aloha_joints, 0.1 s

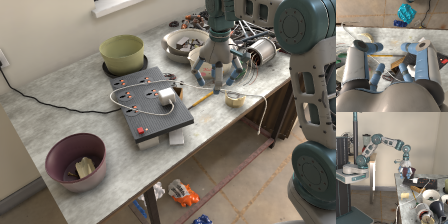R joints -21 -6 27 83 0 70 -64, 599 259 182, 0 0 -100, -3 100 0, 68, tips 0 -44 158, 44 0 157, 0 43 158, -43 0 157. Torso joints 530. Camera -88 326 721, 70 10 -70, 9 -99 -6
[-0.372, -0.102, 0.474, 1.450, -0.004, 1.219, -1.122, 0.42, 0.000, -0.044, 0.158, 0.044, 0.000, 0.157, 0.000, 0.043, 0.158, -0.043, 0.000, 0.157, 0.530]

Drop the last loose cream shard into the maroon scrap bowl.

[-0.296, -0.077, 0.513, 1.418, -0.003, 1.211, -1.217, 0.42, 0.000, -0.044, 0.158, 0.044, 0.000, 0.157, 0.000, 0.043, 0.157, -0.044, 0.000, 0.157, 0.530]
